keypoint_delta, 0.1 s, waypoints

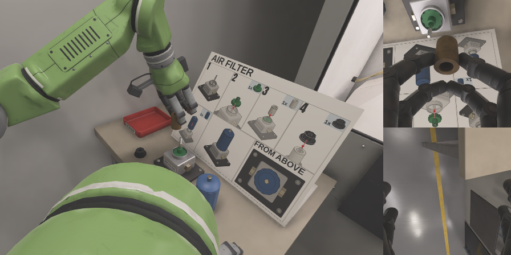R 48 340 90, 27 94 21, 73 -34 59, 126, tips 18 -74 147, 18 74 147, -18 74 147, -18 -74 147. L 0 290 469, 32 93 20, -52 0 86, 21, tips 19 18 146, 18 -20 146, -18 -6 142, -18 6 142. Base. Camera 1338, 5 58 81, 100 -8 0

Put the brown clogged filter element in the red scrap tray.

R501500500t500500500i500500500m500500500r500500500 L470511556496500494488500522t500486495i500520493m500506497r500494497 B500500500
